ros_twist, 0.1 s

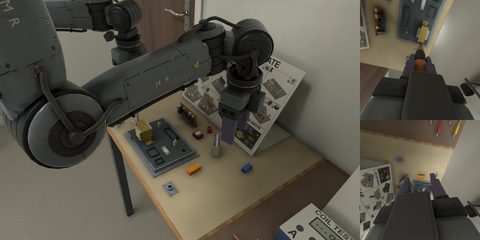R 399 -269 233, 0 0 -100, -94 -33 0, 52. L 310 84 204, -1 -1 -100, -100 -10 1, 28. Base. Camera 47 -577 630, 43 65 -63, 84 -55 0

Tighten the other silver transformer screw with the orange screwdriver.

right_twist: {linear: {x: 0.000, y: 0.000, z: 0.000}, angular: {x: 0.00, y: 0.00, z: 0.00}}
right_gripper: {position: 0.052}
left_twist: {linear: {x: -0.001, y: 0.000, z: 0.000}, angular: {x: 0.02, y: -0.06, z: -1.73}}
left_gripper: {position: 0.000}
cmd_vel: {linear: {x: 0.000, y: 0.000}, angular: {z: 0.00}}
